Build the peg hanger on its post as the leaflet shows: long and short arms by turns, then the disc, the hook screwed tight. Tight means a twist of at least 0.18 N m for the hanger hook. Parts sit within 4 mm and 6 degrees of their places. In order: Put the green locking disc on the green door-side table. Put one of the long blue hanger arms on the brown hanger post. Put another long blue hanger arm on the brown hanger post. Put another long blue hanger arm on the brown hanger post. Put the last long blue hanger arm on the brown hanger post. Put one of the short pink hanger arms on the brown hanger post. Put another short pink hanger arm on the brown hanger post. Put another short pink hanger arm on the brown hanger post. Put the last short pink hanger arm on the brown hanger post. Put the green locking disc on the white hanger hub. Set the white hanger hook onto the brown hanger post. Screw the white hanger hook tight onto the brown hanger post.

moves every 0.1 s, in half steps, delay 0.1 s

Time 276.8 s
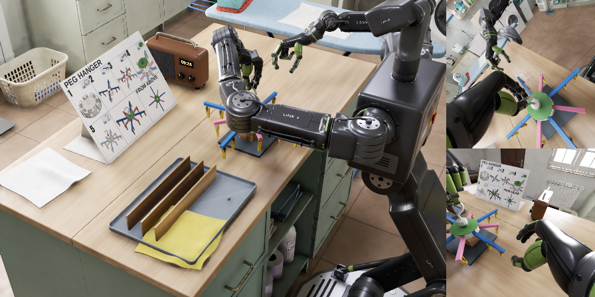C537 R550747702474586457407491537038t515520624i524573625m507574625r491540566l479539560e661708709 L518735652501600500425500434002t515463624i524447626m506446625r490458556l478458551e508705567

L500500497500548500500
L499500496500532503500
L500500497500520503500
L500500497500510500500
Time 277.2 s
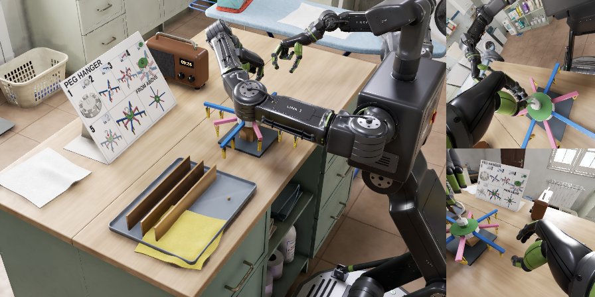C537 R549747702474586457407491537038t515520624i524573625m507574625r491540566l479539560e661708709 L518735652501600500406500465002t515463624i524447626m506446625r490458556l478458551e513704578

L500500497500504500500
hold
hold
Lt501484495i498509497m500505498r500499500
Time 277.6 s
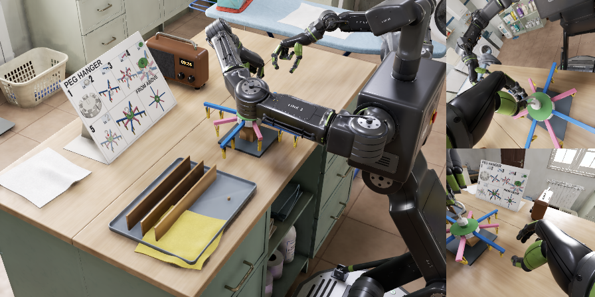C537 R549747701474586456407491537038t515520624i524573625m507574625r491540566l479539560e661708709 L518735653500600500405500470002t515463625i524446626m506446625r490457556l478458551e514703580

Lt500493498i499504499m500502499
Lt500501500i500499500m500499500r500501500
Lt500503500i500497500m500498500r500501500
Lt500505500i500495500m500496500
Lt500514499i499483499m500485499r500500503l500501501
Lt500523499i499477499m500476498r500501504l501502505
